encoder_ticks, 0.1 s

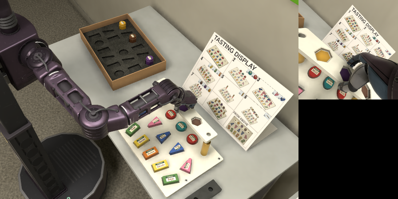R joints 106 99 -106 91 86 -53 3, 404 -542 147, 0 0 -100, 99 -17 0, 52, tips 13 7 104, 20 72 106, 5 72 106, -8 36 47, -19 35 42. Torso joints 698. Base. Camera -201 -980 1119, 43 45 -78, 72 -69 0
3255,3174,840,3082,3026,1448,2077,52,13,7,104,20,72,106,5,72,106,-8,36,47,-19,35,42,698,0,0,2048

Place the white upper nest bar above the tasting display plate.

3247,3175,832,3079,3026,1463,2075,36,15,41,96,19,56,104,5,55,102,-8,36,48,-18,35,43,698,0,0,2048
